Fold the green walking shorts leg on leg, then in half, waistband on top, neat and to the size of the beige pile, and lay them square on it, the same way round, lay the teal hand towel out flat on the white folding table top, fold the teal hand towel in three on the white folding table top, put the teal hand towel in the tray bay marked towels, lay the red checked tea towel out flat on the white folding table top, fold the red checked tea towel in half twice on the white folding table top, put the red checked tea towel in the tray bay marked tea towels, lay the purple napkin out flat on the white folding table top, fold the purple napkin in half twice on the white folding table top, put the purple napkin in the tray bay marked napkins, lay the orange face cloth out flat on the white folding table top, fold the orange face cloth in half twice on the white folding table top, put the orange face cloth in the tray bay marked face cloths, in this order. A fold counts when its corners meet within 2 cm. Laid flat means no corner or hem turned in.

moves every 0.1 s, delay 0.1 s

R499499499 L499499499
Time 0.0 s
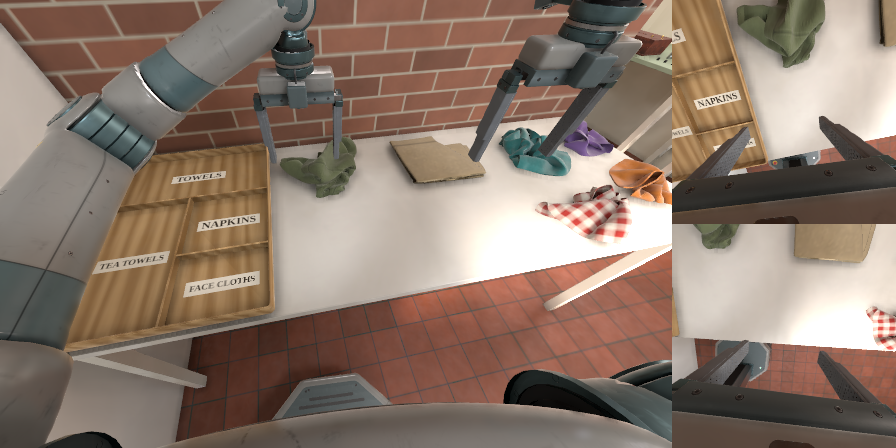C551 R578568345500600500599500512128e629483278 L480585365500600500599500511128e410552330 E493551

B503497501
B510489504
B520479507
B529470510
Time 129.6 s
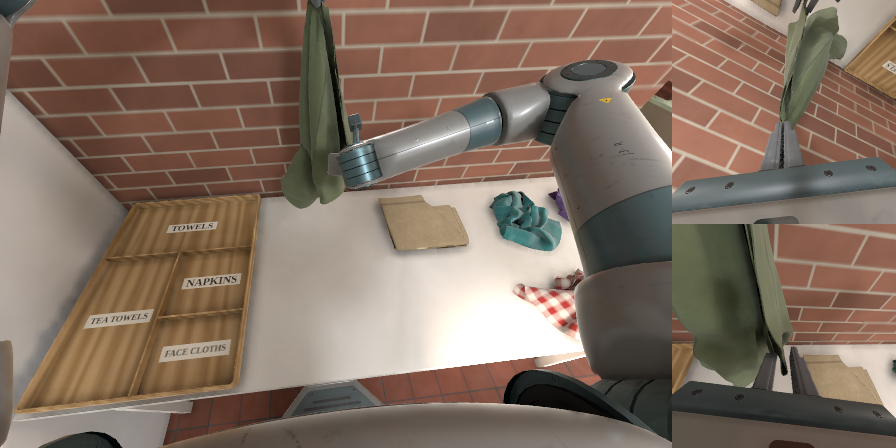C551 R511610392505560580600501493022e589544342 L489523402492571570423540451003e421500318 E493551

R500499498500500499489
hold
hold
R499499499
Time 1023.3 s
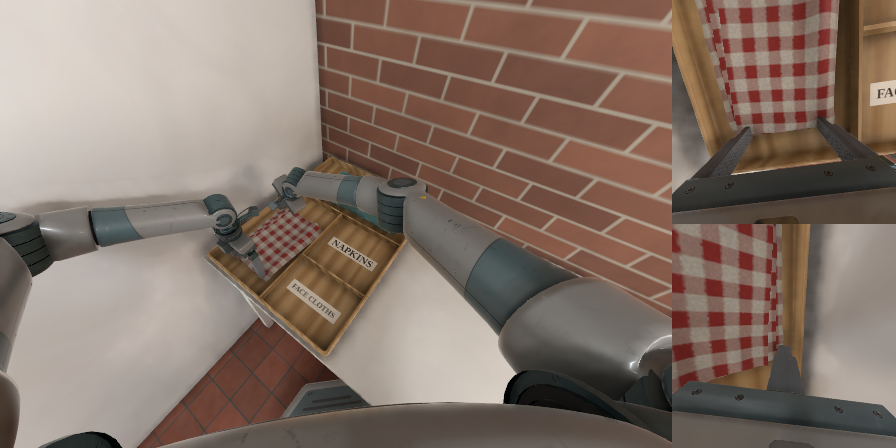C551 R443676414461583541443444560000e533593337 L424682352501600500580500440121e365580300 E493551

L500506497
hold
hold
hold
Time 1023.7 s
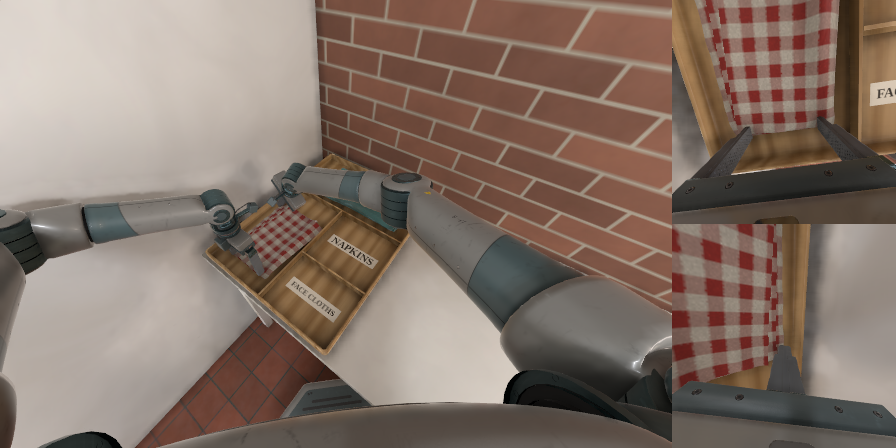C551 R443673414461583541443444560000e534592338 L424679352500600500580500440121e364579300 E493551

R503500501500498500500
R505501503499496499500
R509503506498494498500
R511504507497492497500
R512504508497490497500
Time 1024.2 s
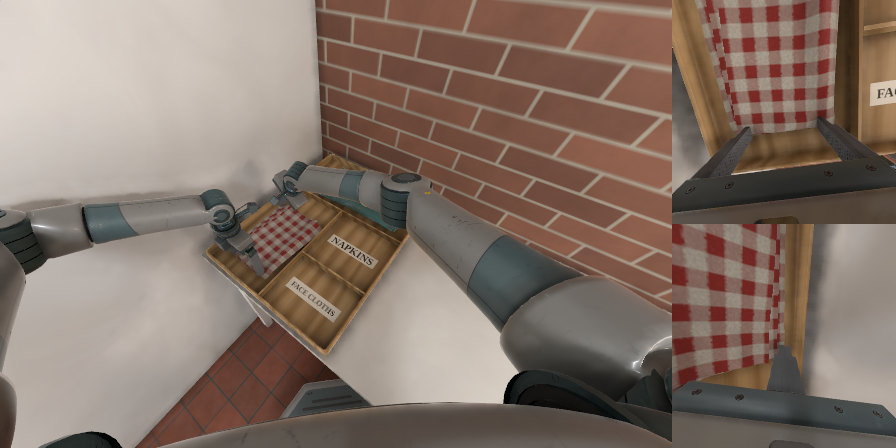C551 R444674415461583539441445559000e534592338 L424679352500600500580500440121e364579300 E493551

R512504508498490497500
R511503507498491498500
R509503505498493498500
R506501503
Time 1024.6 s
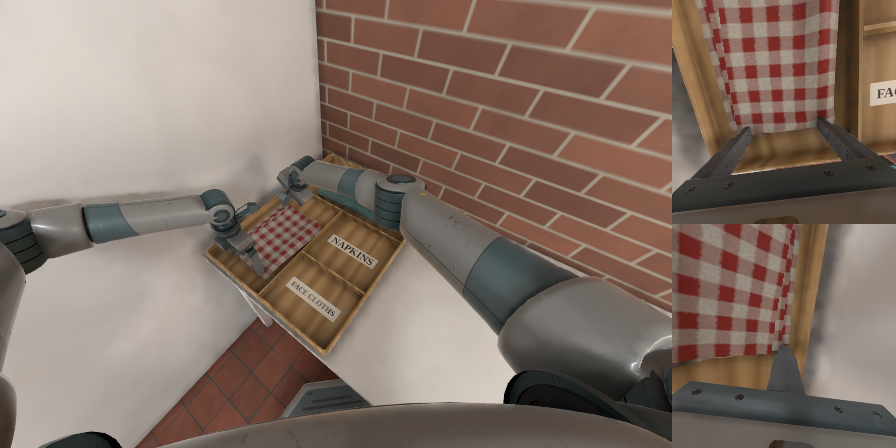C551 R448676419460586532433449553000e529592336 L424679352500600500580500440121e364579300 E493551

hold
hold
hold
hold
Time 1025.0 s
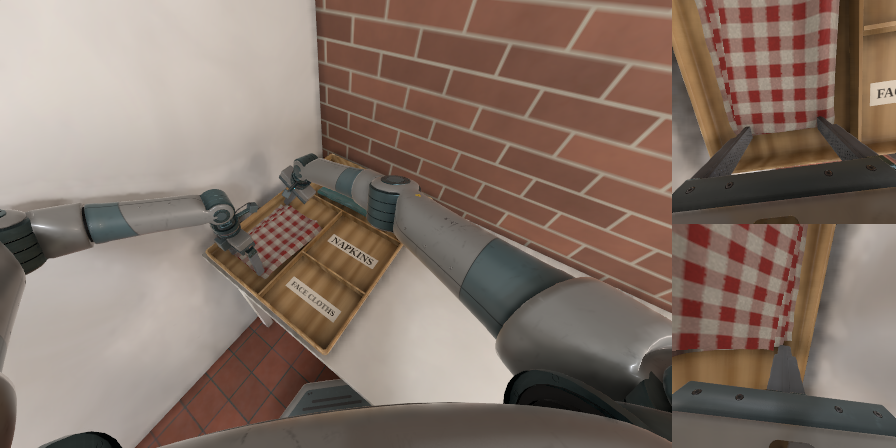C551 R449676419460587530431450552000e527592336 L424679352500600500580500440121e365579300 E493551

hold
R502502498
R502506497
R502509496
R502510497
R501507498501500501500
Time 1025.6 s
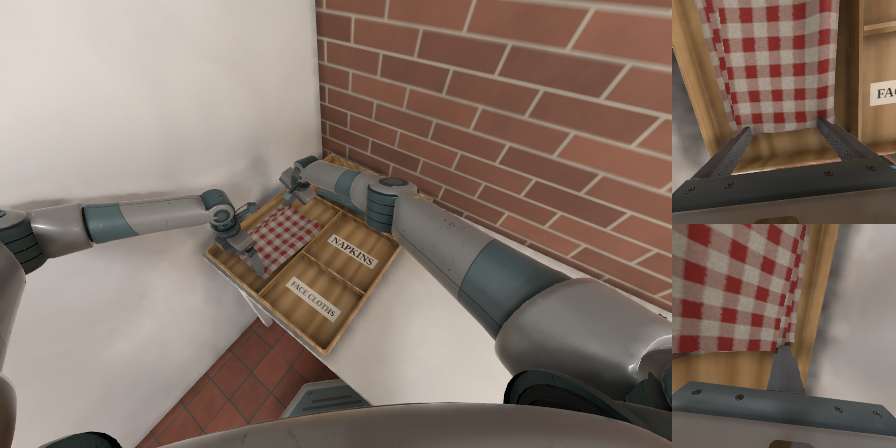C551 R449678419460587530431450552000e526592335 L424679352500600500580500440121e365579300 E493551

R500504499502500502500
R498504501503500503500
R496504503503500503500
R493504504503500503500
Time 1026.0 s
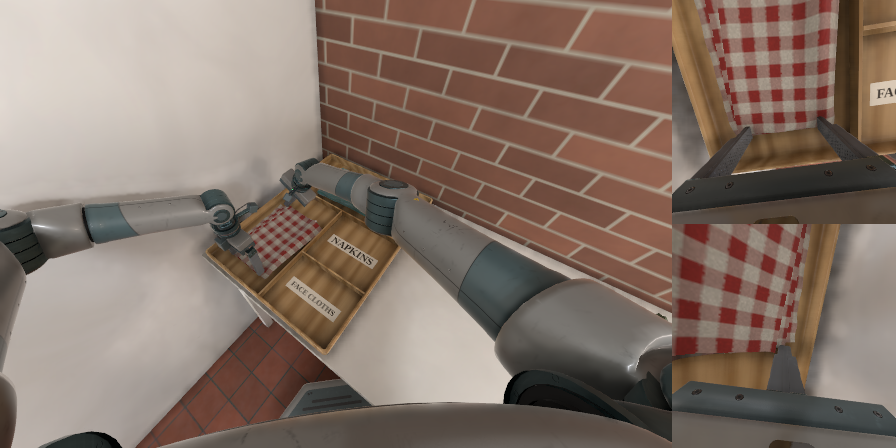C551 R448679420457585532432447551000e526594335 L423679353500600500580500440121e364579301 E493551

R491504504503500503500
R492504503502500503500e478503491
R493504502e479502492
R496504501501500502500e484502494
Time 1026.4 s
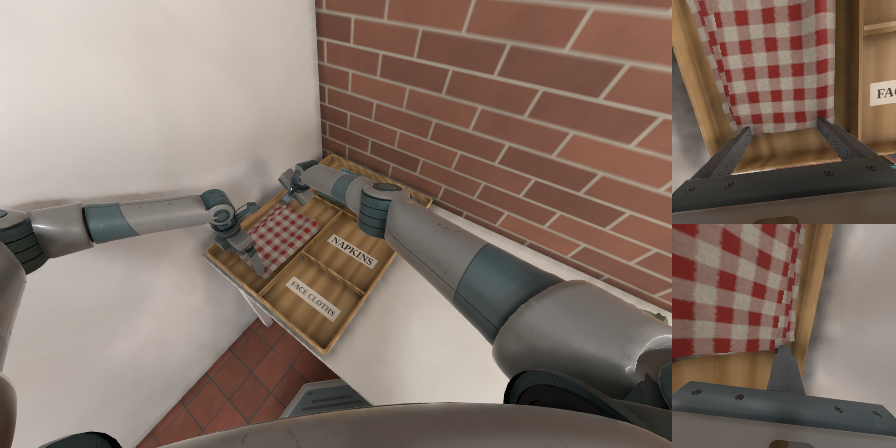C551 R445678422454582533434443549000e521594334 L423679353501600500580500440121e364579301 E493551

R498504499e488502495
Re492502496
hold
hold
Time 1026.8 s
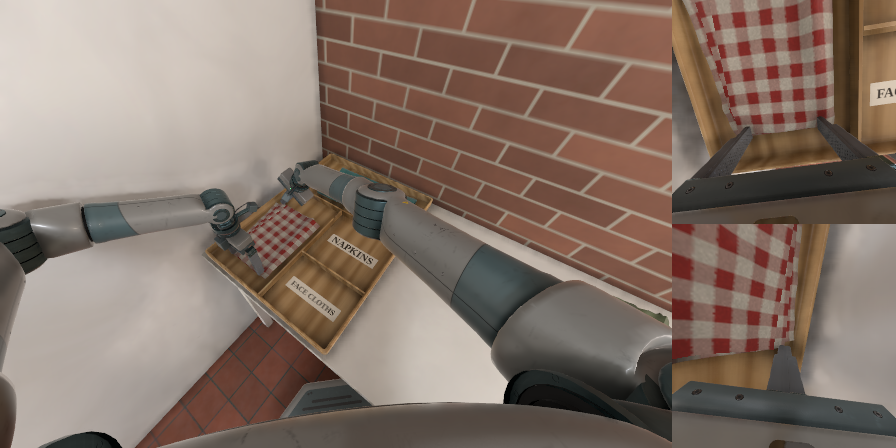C551 R444678423453582534435442549000e520594333 L423679353500600500580500440121e364579301 E493551

R502501497500500499500
R502497497
R503492497499500498500
R505488496498500497514
R511485494496500494507
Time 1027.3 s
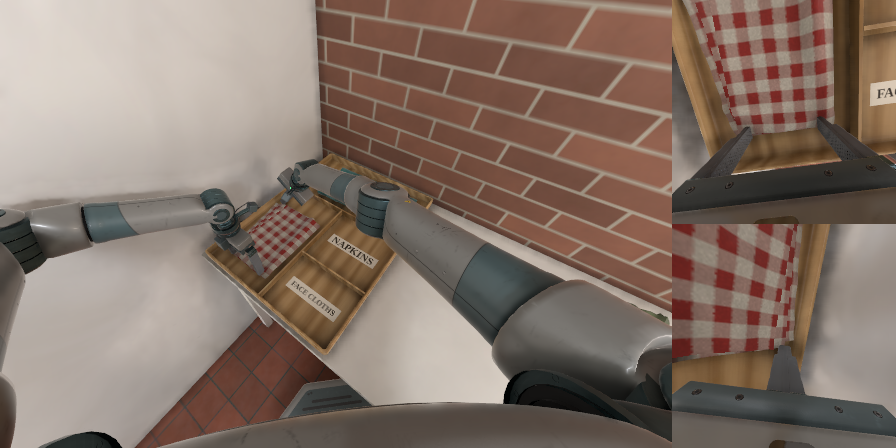C551 R445677422455583533434444549000e522593334 L424679352501600500580500440121e364579300 E493551

R517485490493500491509
R525487485491500488500
R531488479490500487500
R533491478491500488500
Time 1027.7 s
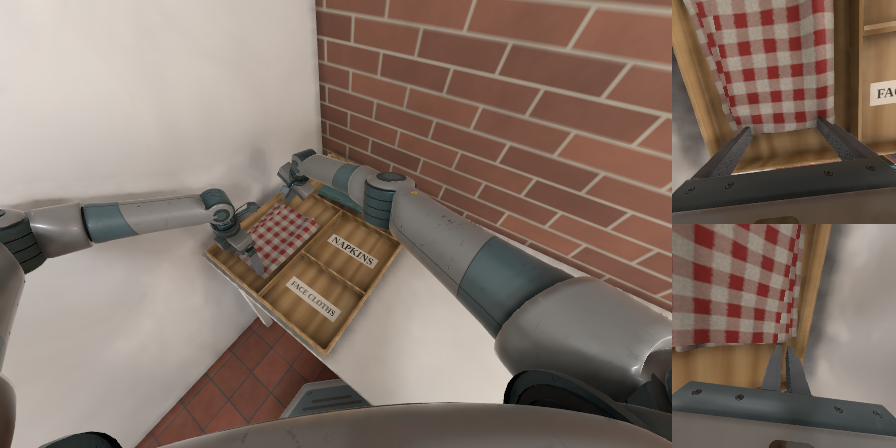C551 R449673419462588528429453553008e525590336 L424679352501600500580500440121e364579300 E493551

R531493482493500490500
R522496487
R512497492497500496505
hold
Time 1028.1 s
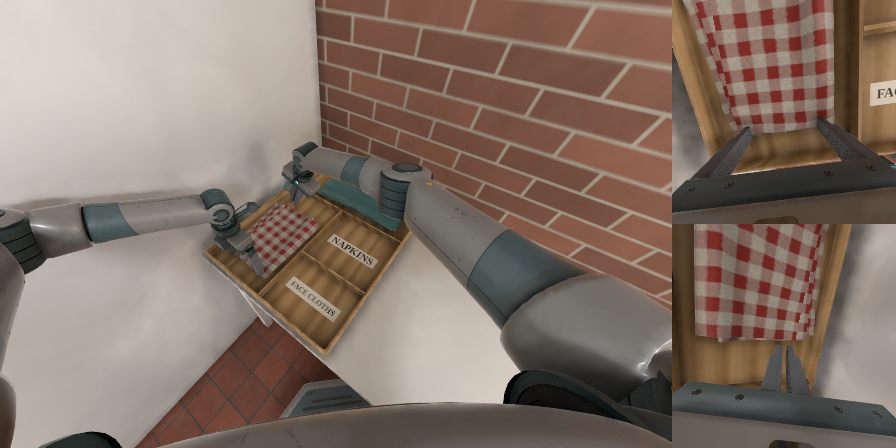C551 R457671414472593521425464556008e533586339 L424679352500600500580500440121e364579300 E493551

R502498498499500499497
hold
hold
hold
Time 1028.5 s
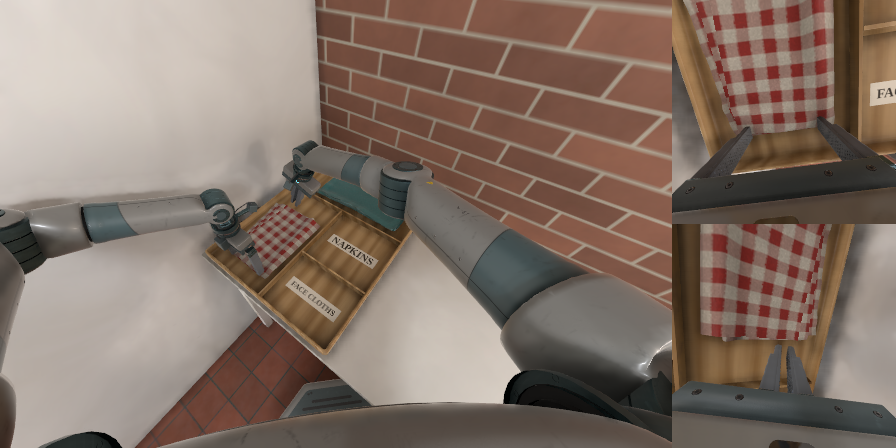C551 R458671414473594520424466556010e533586340 L424679352500600500580500440121e364579300 E493551

hold
R508497490498500497507
R515494481495500493520
R525493469491501488500e511487507
R531494459488501485505e510486506
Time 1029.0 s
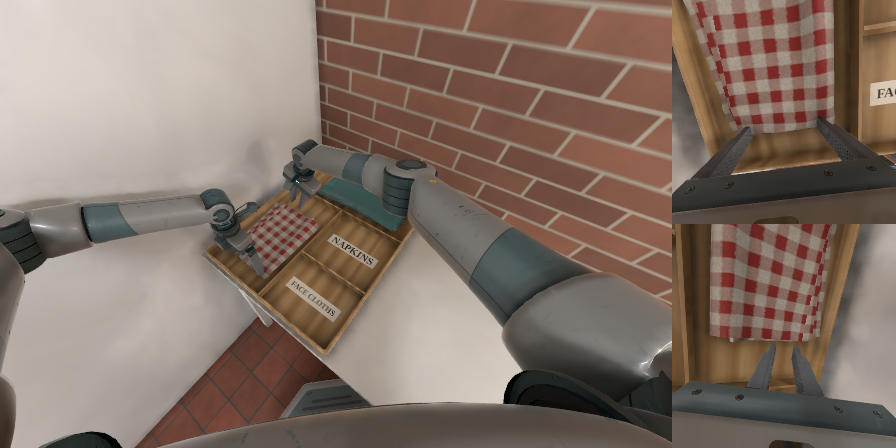C551 R461670410478596517423473557030e536584341 L424679352500600500580500440121e364579300 E493551

R535500451486501482500e508489504
R534505448486500482500e504495502
R527513459489500486500e496503498
R518517475493500491500e490508496
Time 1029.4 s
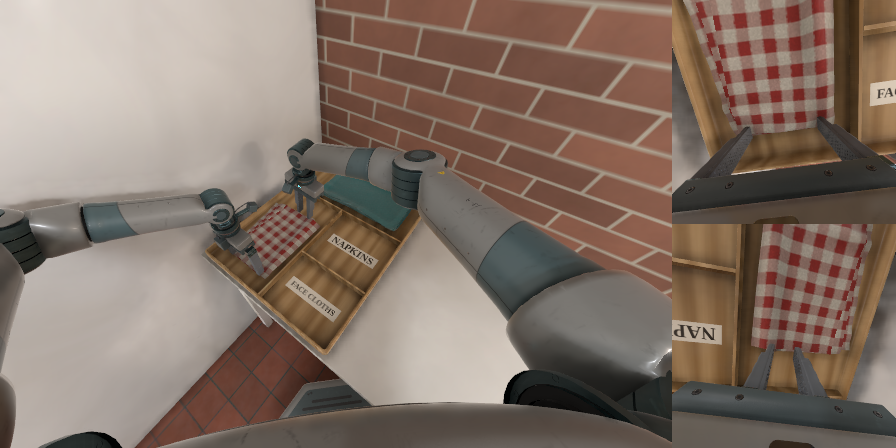C551 R471671396496600504420494560035e539581342 L424679352501600500580500440121e364579300 E493551

R509515488e488509495
R504510495498500498500e490507496
Re493504498
hold
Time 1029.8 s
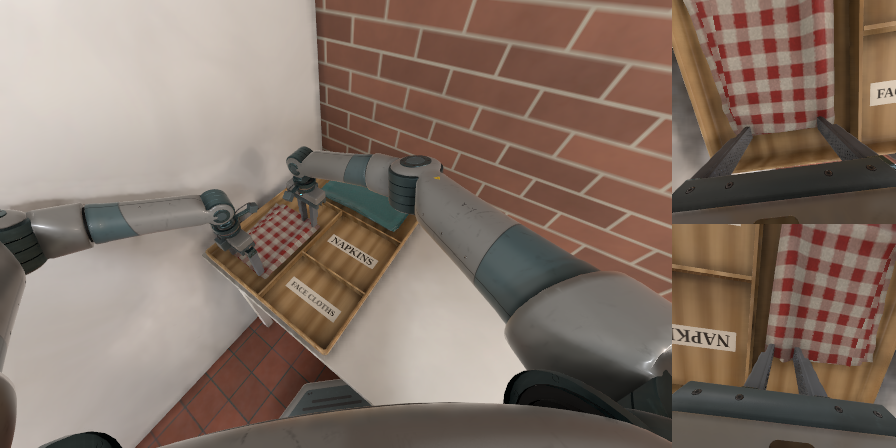C551 R473675393500600500420499560035e538584341 L424679352500600500580500440121e364579300 E493551

R501499499
hold
R502499500500500500496
R505498506
R508497511500500500495
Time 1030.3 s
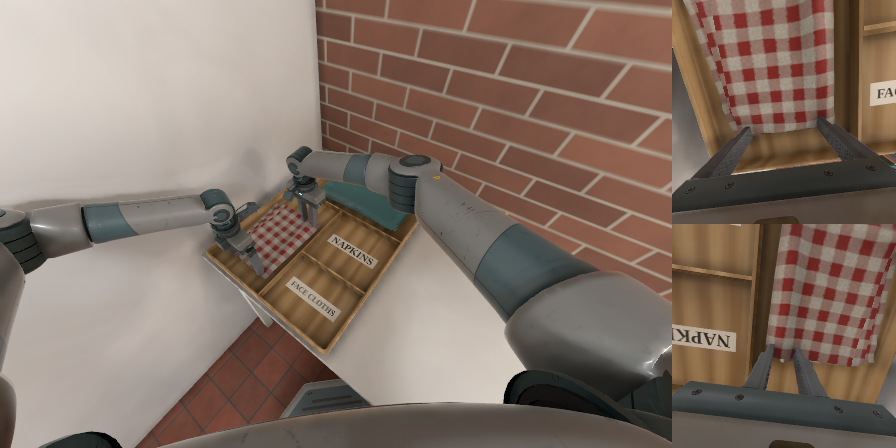C551 R473675393500600500420500560031e538583341 L424679352500600500580500440121e364579300 E493551

R510498514
R510501513
R508507510
R505513506
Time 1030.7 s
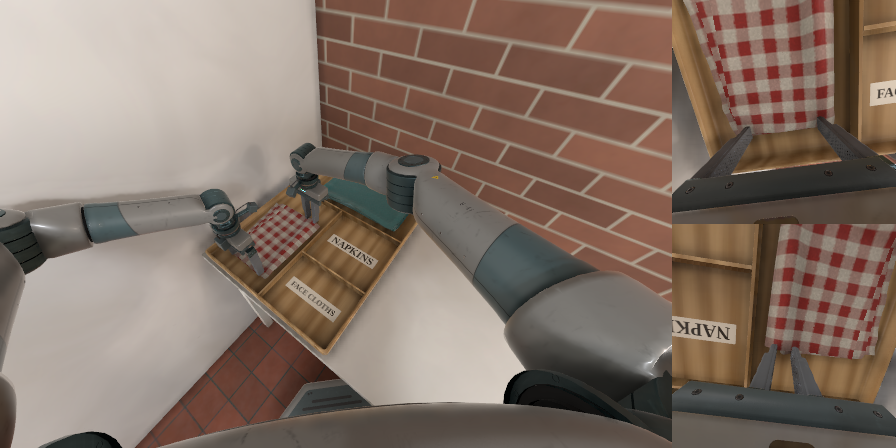C551 R476675397500600500420500560026e536584341 L424679352500600500580500440121e364579300 E493551

R503511503
R502507501
hold
hold
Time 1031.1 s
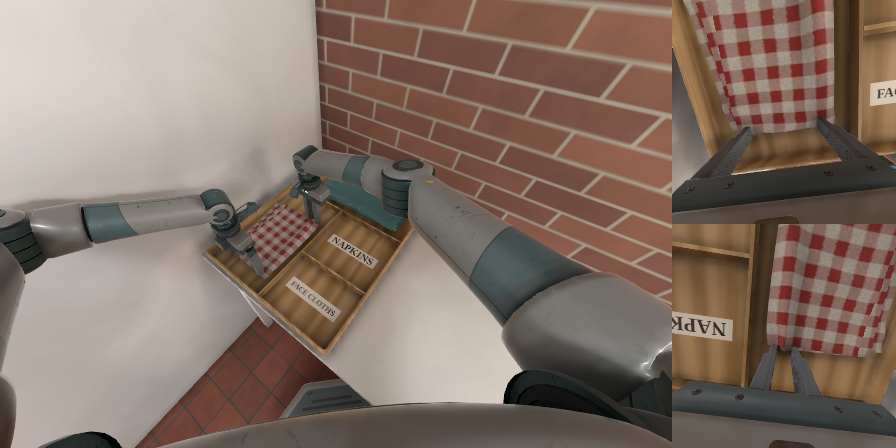C551 R477678399500600500420500560026e534585340 L424679352501600500580500440121e364579300 E493551

hold
R502500498500500500493
R503500497500500500490
R504499497500500500494
R504499497500500500492
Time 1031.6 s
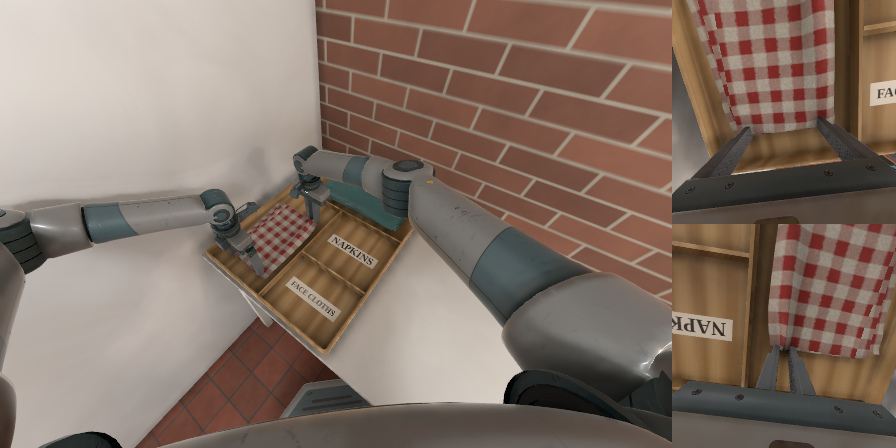C551 R477678398500600500420500560016e535585340 L424679353501600500580500440121e364579300 E493551

R504500497
R504501497500500500495
R504501497
R504500497
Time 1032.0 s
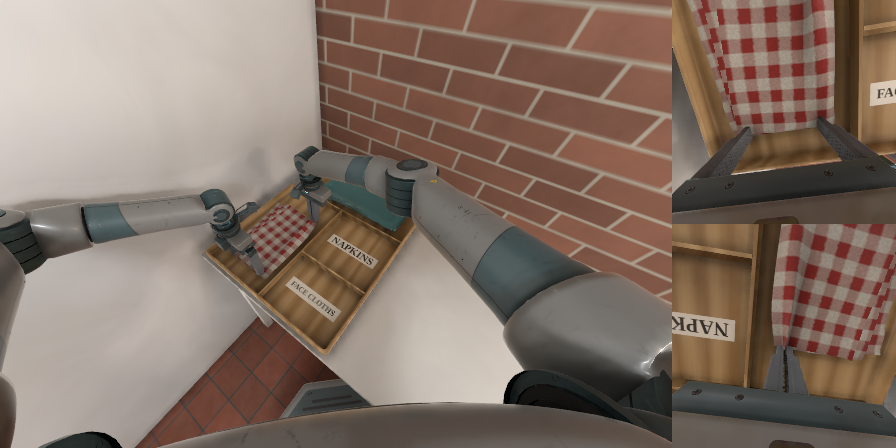C551 R477678398500600500420500560004e536585341 L424679353501600500580500440121e364579300 E493551

hold
R503500498
hold
hold
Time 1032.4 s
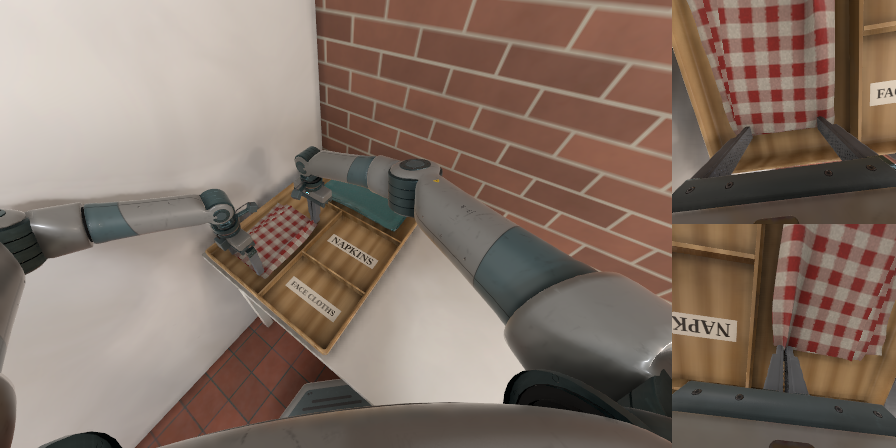C551 R478678397499600500420500560004e538585341 L424679353501600500580500440121e364579300 E493551

hold
R504499497
R506498495
R509497492
R511497491
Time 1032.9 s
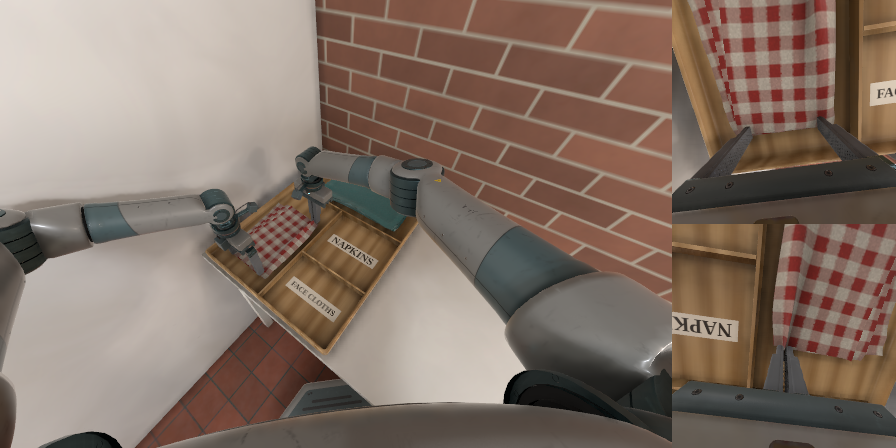C551 R479678397500600500420500560004e539585341 L424679352501600500580500440121e364579300 E493551

R510498491
R509499493
hold
hold
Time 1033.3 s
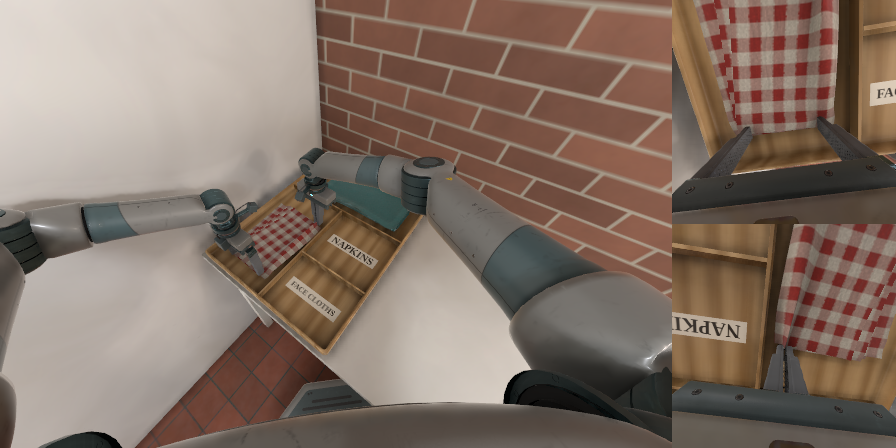C551 R481678394500600500420499560004e545585342 L424679352500600500580500440121e364579300 E493551

R503499499
hold
hold
hold
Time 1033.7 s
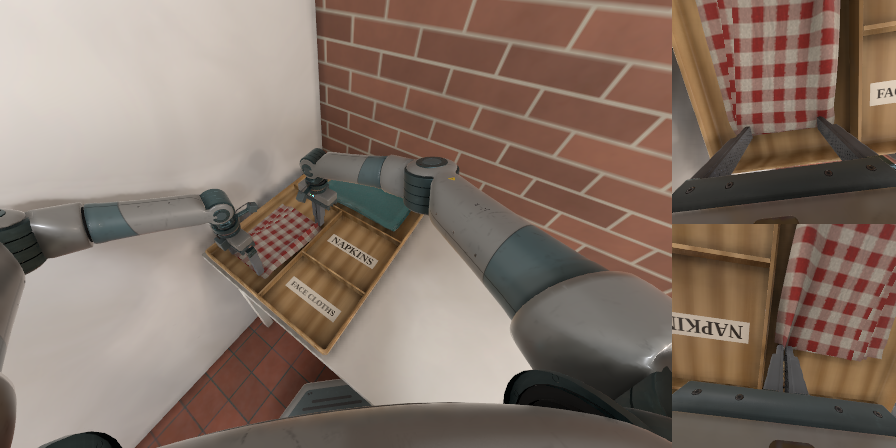C551 R482678394500600500420500560004e546585342 L424679352501600500580500440121e364579300 E493551

hold
hold
R501500500
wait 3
R501499500500500500517 L500498497
R501497500500500500524 L500490497500500501490
R499492499 L498482499500500501490
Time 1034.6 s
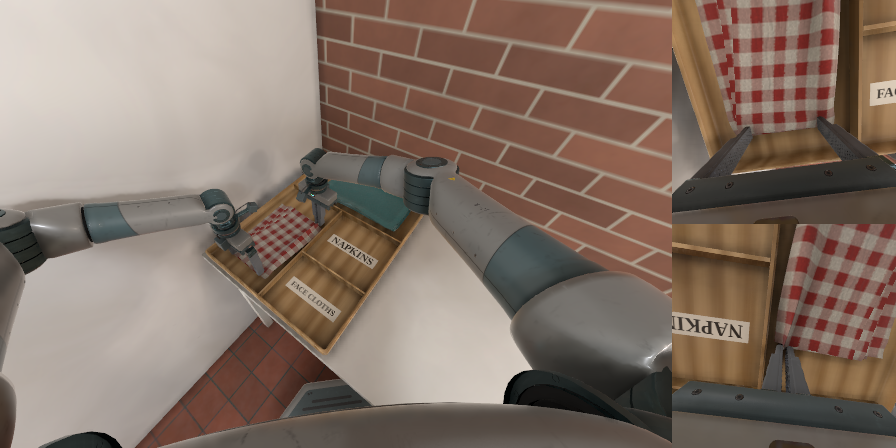C551 R482678394500600500420500560020e546585342 L424679352500600500580500440121e364579300 E493551

R498484497 L494474502500501501490
R497473495 L486473506500501501490
R497464493e505479506 L479477510500500501460
R497462492 L476484512500500500460
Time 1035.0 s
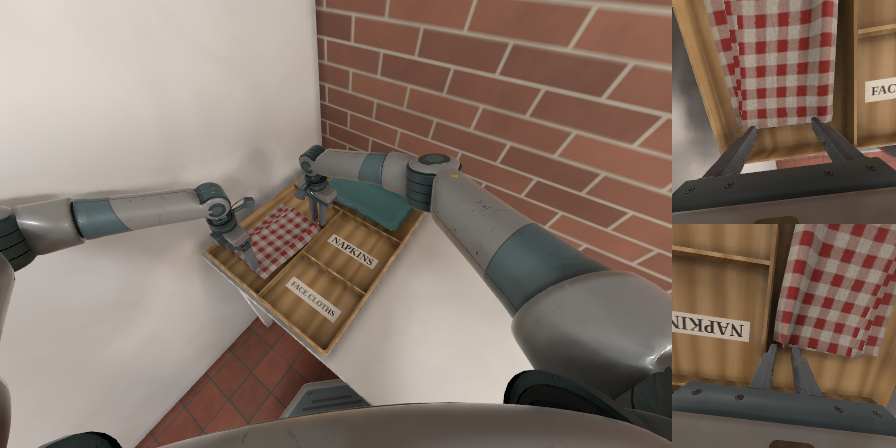C551 R482674393500600500420500560028e547583342 L422673352500600500580500440101e363576299 E493551

R497465493500500500505 L477489512500500500473
R498476494 L484494508
hold
R500494498500500500497
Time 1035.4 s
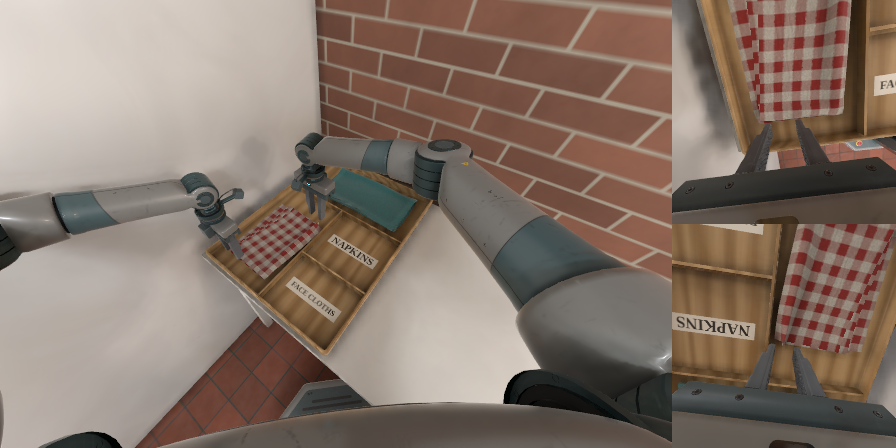C551 R481664392500600500420500560033e550577344 L415669356500600500580500440044e360573297 E493551

hold
R501498499
hold
hold
hold
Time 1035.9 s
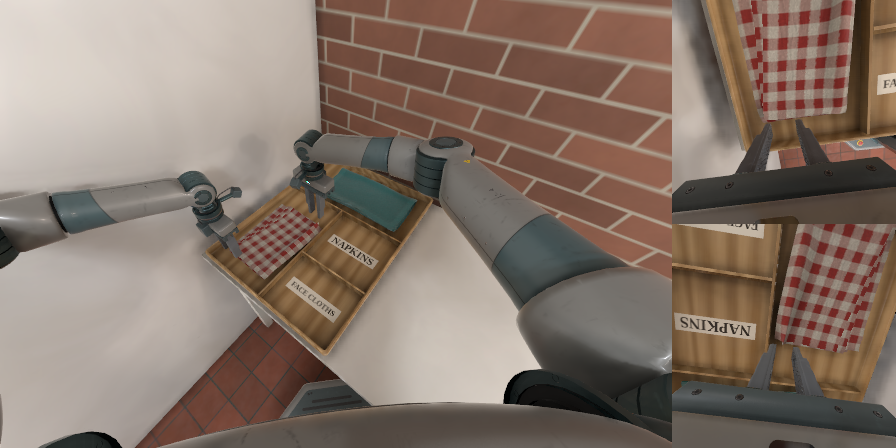C551 R480662391500600500420500560030e550576345 L414669357500600500580500440044e360573297 E493551

R502499497 L502498497500504500500
R503499494500500500505 L504497494500508500500
R505498491 L505495491500513500500
R506498489500500500497 L506493489500517500503
R506497487 L507493488500519500500e499493501
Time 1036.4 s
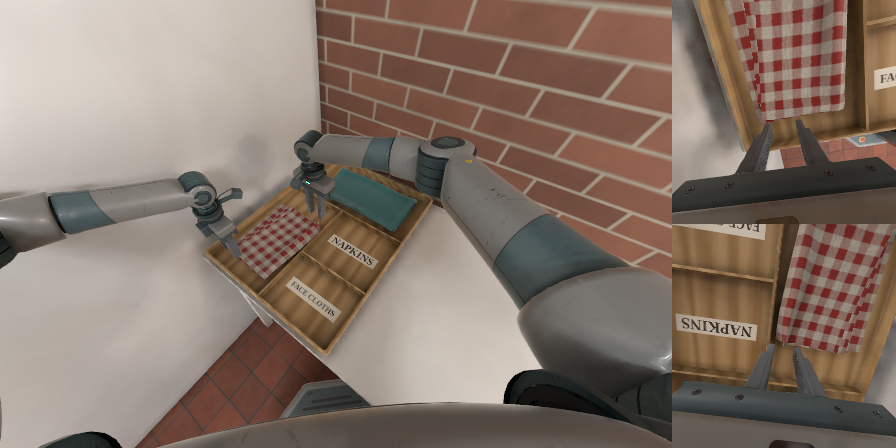C551 R481662390500600500420500560035e552576345 L415668355500600500574500433044e359572296 E493551

R506497486 L507493487500521500495
R505496486 L508494487500521500500
R506496486 L508494487500521500500
R506496486 L507494486500521501500
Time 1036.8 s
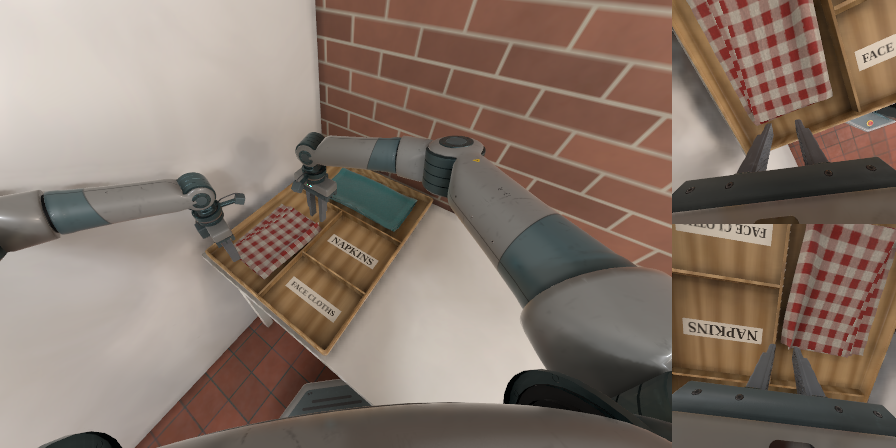C551 R482661386500600501420500560032e555575345 L416666352500600500560500420042e359570296 E493551

R506496486499500500505 L506493485500521501500
R506496486 L506493485500521500500
R506497487500500500497 L506494486500520500503
R505497488500500500500 L506494488499518500500
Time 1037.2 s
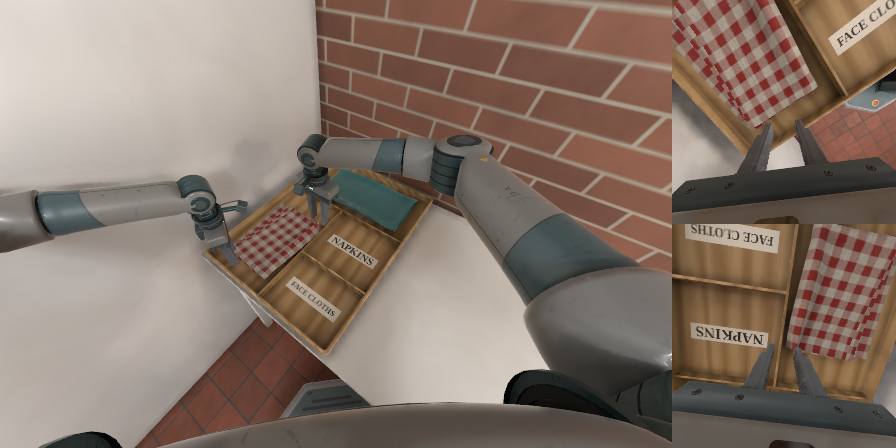C551 R484660382500600500420500560037e559575345 L418665348499600501540501408042e357569295 E493551

R504498490 L507495491499514500496
R503498493 L505496494500509500500
hold
L502498498500502500500
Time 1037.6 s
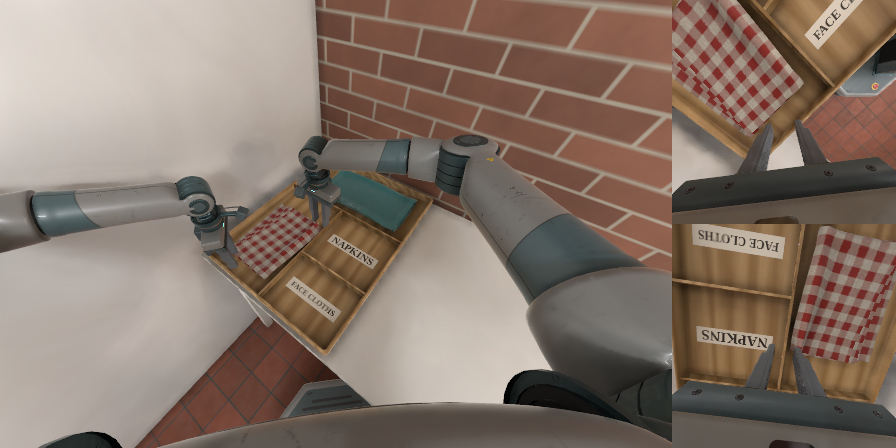C551 R485660380500600500420500560034e561575345 L420663345499600500524500403041e357568295 E493551

hold
hold
L501499499
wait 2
B500500505
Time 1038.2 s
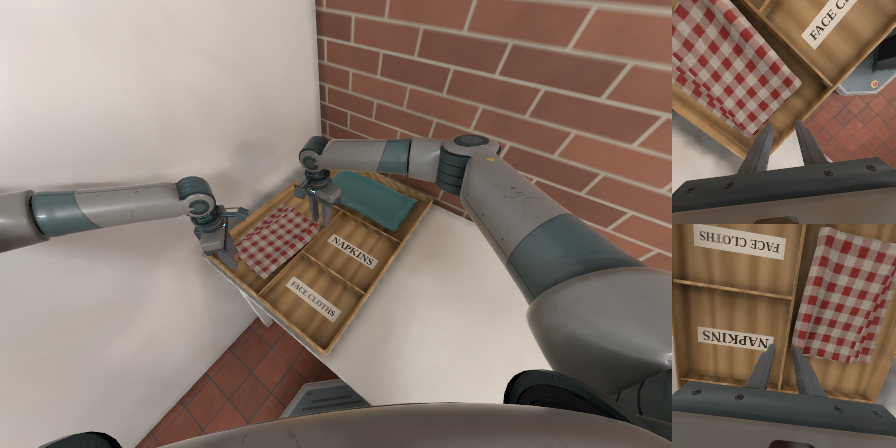C551 R485660379500600500420500560034e562575345 L420663345500600500523500403041e357568295 E493551

B500500517
B500500535
B500500550
B500500560
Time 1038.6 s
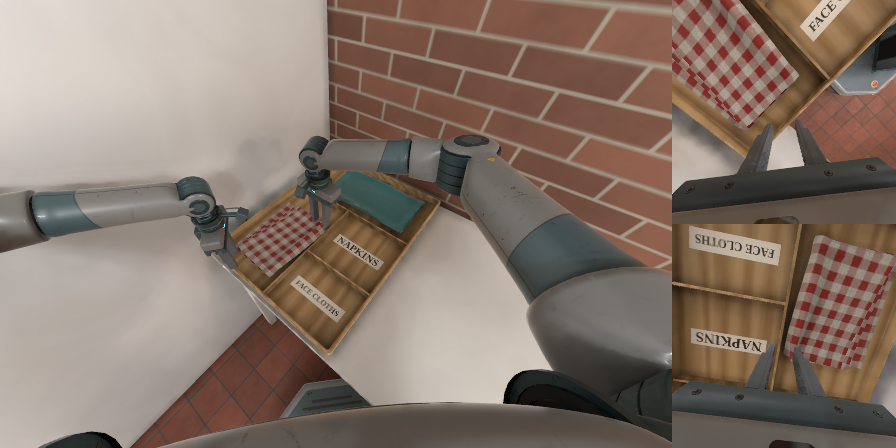C551 R485660379500600500420500560034e561575345 L419663345499600500523500403041e356568294 E493551

B500500563
B500500560
B500500550
B500500536
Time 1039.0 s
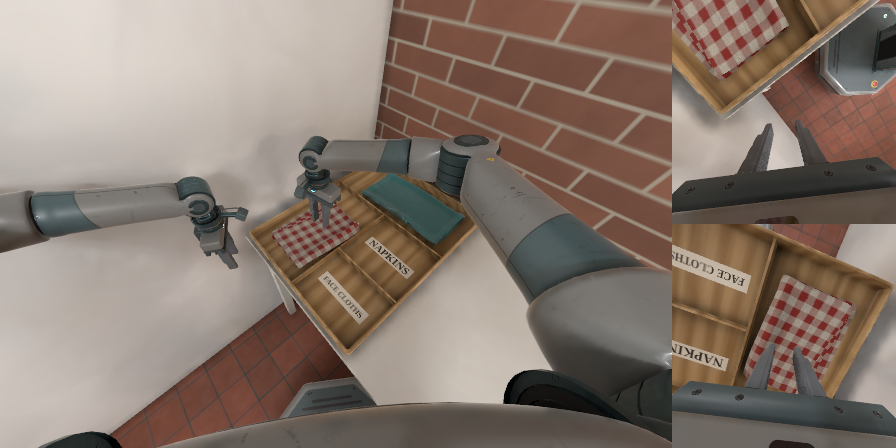C551 R485660379500600500420500560034e560575346 L420663345500600500523500403041e356568292 E493551

B500500518
hold
hold
hold
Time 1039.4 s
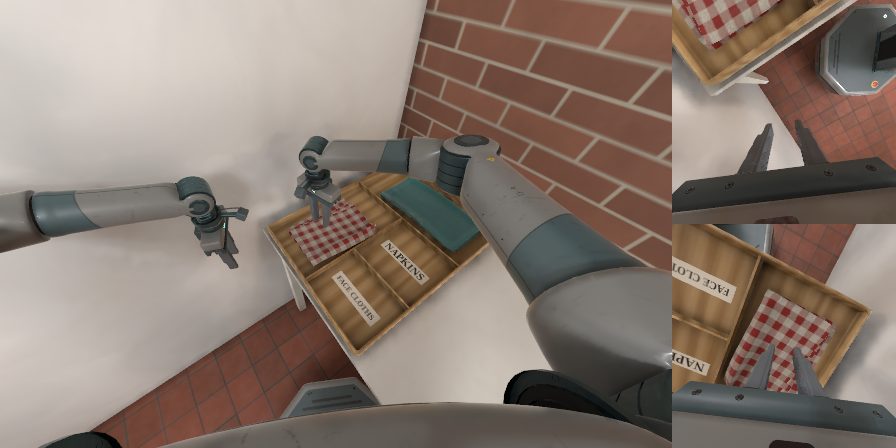C551 R485660379500600500420500560034e562575345 L420663345500600500523500403041e357568295 E493551

hold
hold
hold
hold
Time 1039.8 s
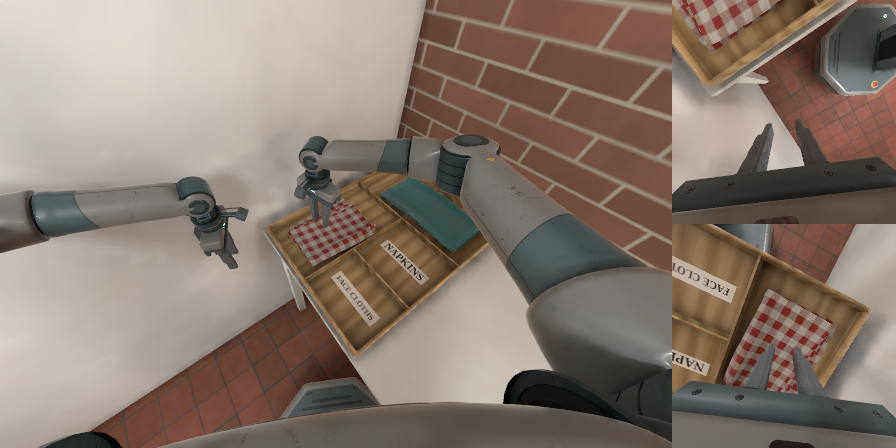C551 R485660379500600500420500560034e562575345 L420663345500600500523500403041e357568295 E493551

R500499500500504500500 L501498499500503500503
R498498501500509500500 L501497499500507500500
R495498502501515500500 L500496499500511500496
R493499503501520500500 L499495498500514500495
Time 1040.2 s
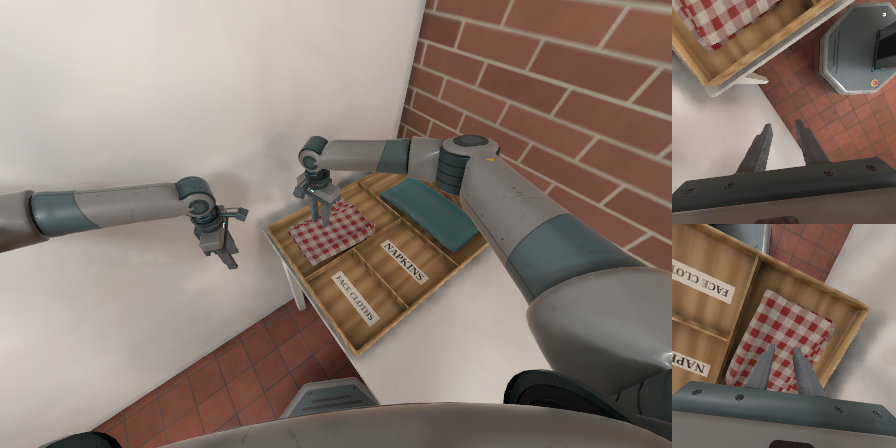C551 R485660379500600500422500563034e561575345 L420663345500600500520500402044e357568295 E493551

R491499503501523501500 L499494498500515500500
R491500503501524501500 L499494498500516500500
R491500503501524501500 L499494499500517500500
R491500503501524500500 L499495499500517500500
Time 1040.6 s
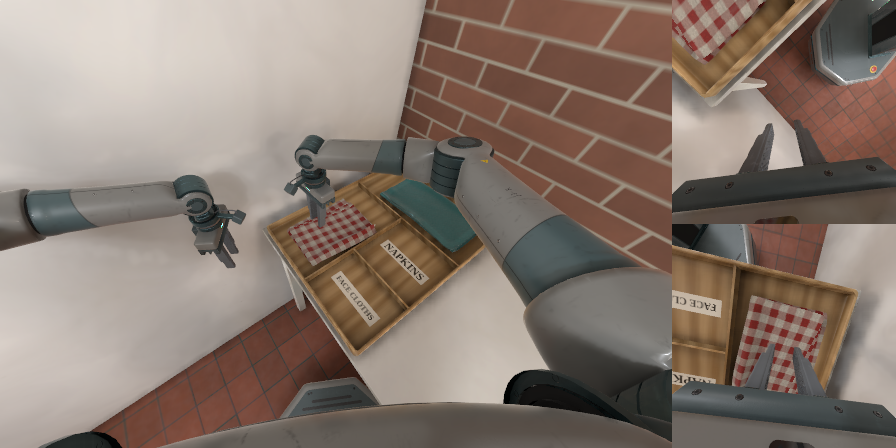C551 R482660381500600501438499579034e559576345 L419662344500600500505500400039e356567294 E493551

R490500502501524500500 L500495499500517500500
R489500502501524500500 L500495498500517500500
R489500502501524500500e484501499 L500495498500517500500
R490500502501524501500 L500495498500517500503
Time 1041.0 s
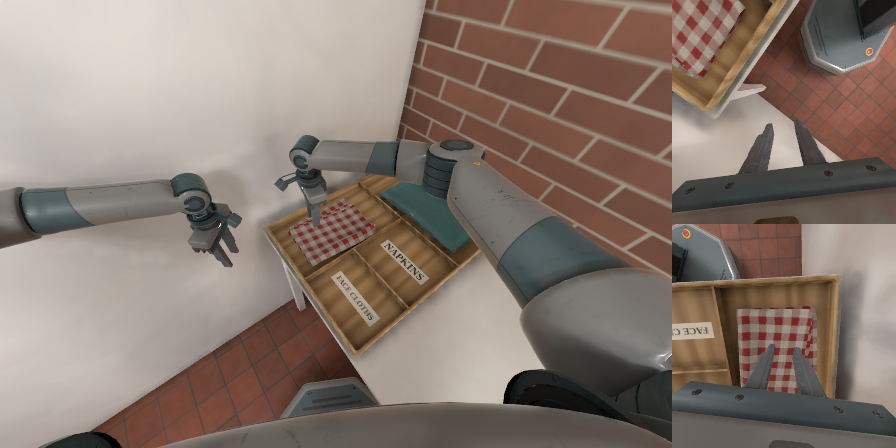C551 R479660382500600502461499592034e555577344 L419661344500600500486500401039e356566294 E493551

R489500501501524501500 L500496498500517500500
R490500500501525500500 L500496497500517500496
R490501500501525500500 L500497497500517500500e500495501
R490501499501524500504 L499497497500517500496
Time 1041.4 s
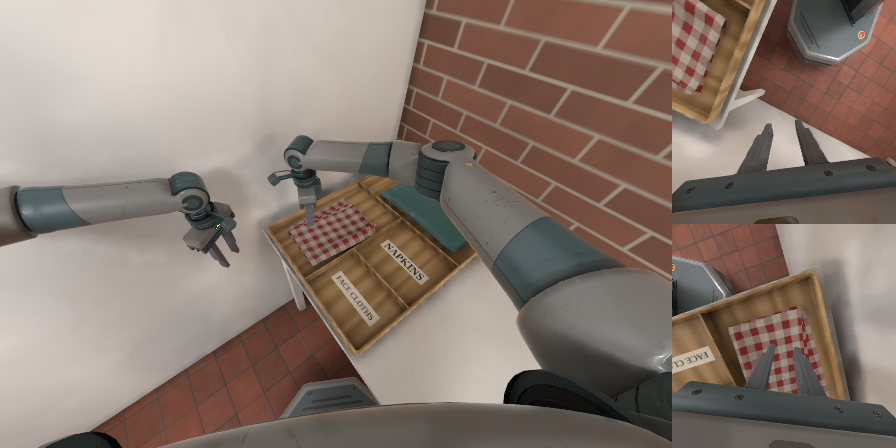C551 R475660383500600502490498599034e550578344 L418659344500600500466500406038e355564293 E493551

R490501500501524501500 L499497498500517500500
R491502500501524501497 L500498498500517500500
R491502499501524500500 L500498498500516500500
R490503499501524500500 L500498498500515500500
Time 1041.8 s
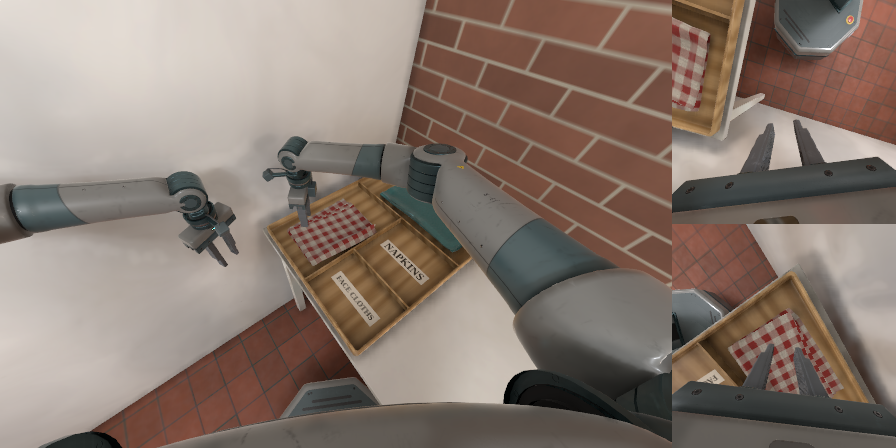C551 R471661383501600503516497599035e546579343 L418659343500600500449500414036e355563293 E493551

R489505498501524500500 L499498498501513500500
R489507499501524500500e480505496 L498498497501513500500
R489509498501524500500 L498498497500512500500
R489510497501524500500 L498498497500512500500
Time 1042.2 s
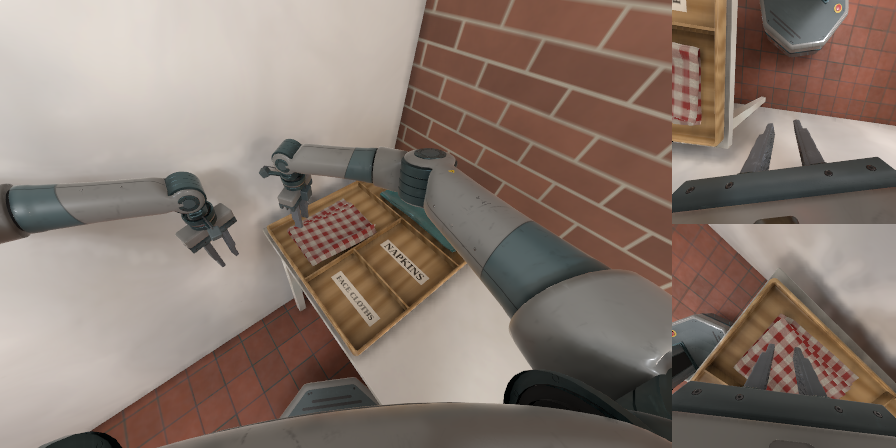C551 R468663383502600503538496592035e543581343 L417659343500600500438500421036e355563293 E493551

R490512496501524500500 L498499497500512500500
R489513495500524500500 L498499498500512500500
R490514494500524500500 L498499498500512500500
R491514494501524500500 L498499498500512501500
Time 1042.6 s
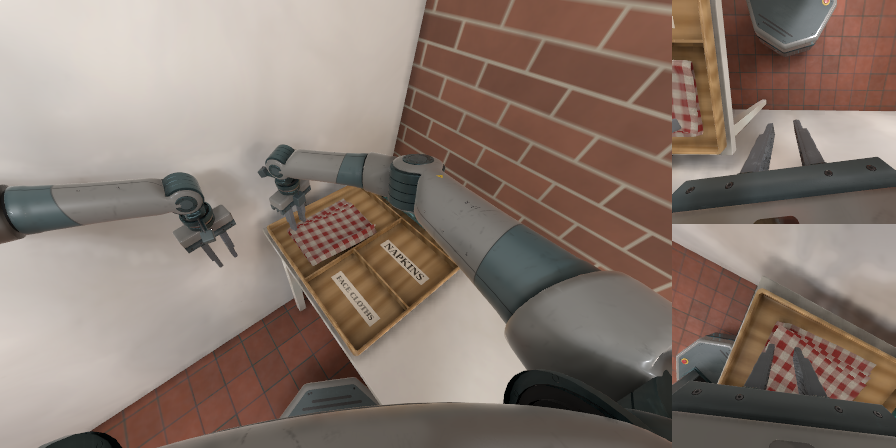C551 R465667382503600503561495579035e537583341 L417659342501600500428500430036e354562292 E493551

R493513495501521500500 L499499498500510501500
R495510496501517500500 L500499498500508500500
R496506497 L501499498500505500500
hold
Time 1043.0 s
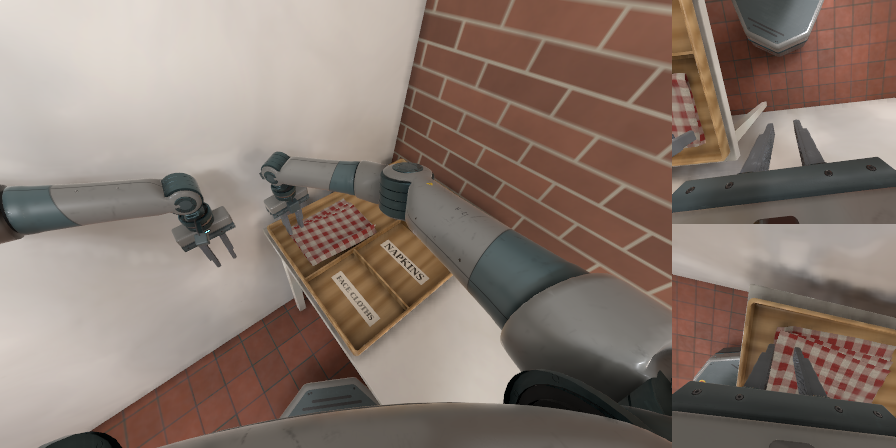C551 R462671381504600503578495563035e533587339 L416659342500600500421500439036e354562292 E493551

R500500499500502500500
hold
hold
hold
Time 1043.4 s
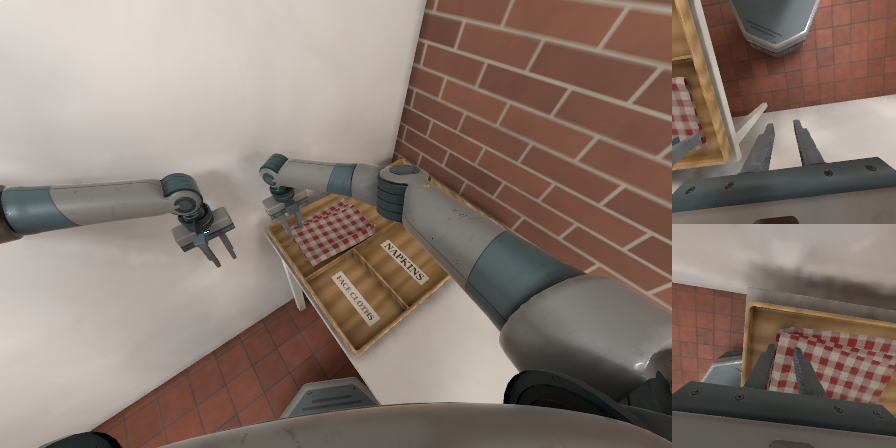C551 R461672380504600503581495559035e532587338 L416659342500600500419500441036e354562292 E493551

hold
hold
hold
R501498498
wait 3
R498504502499500502496
R495510505498500504495
R495517506497500504500
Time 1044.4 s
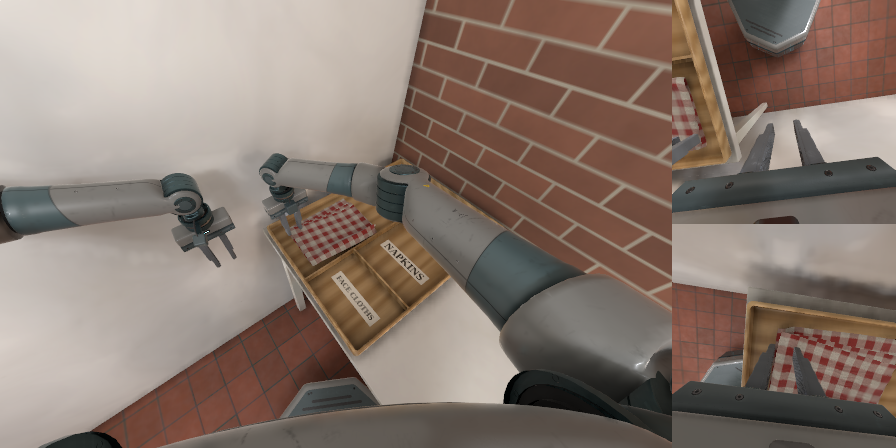C551 R461672381503600502581496559030e531588338 L416659342500600500419500441036e354562292 E493551

R497519504
R499514501
hold
R501502499
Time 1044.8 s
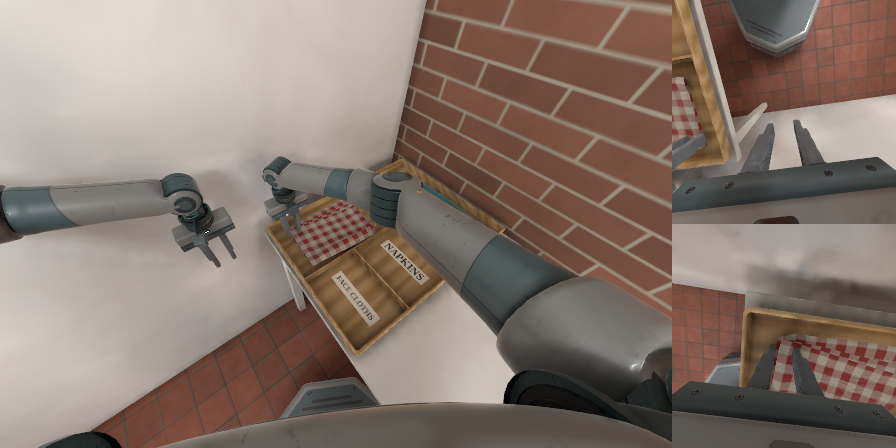C551 R459678382501600500581500559030e529590336 L416659342500600500419500441036e354562292 E493551

hold
hold
hold
R502499499500500500496
R503499500500500501491
